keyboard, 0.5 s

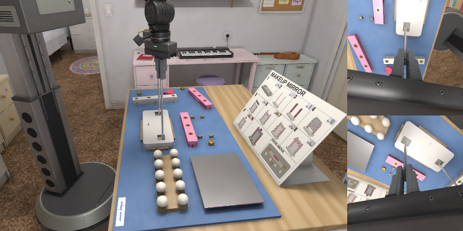R -43 278 807, 0 100 0, -78 0 63, 7. L -69 276 1016, 0 100 0, -100 0 2, 7. Base. Camera 1386, 0 48 88, 100 0 0

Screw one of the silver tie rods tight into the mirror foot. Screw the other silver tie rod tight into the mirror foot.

R> f1 e61 x7 L> e61 x7
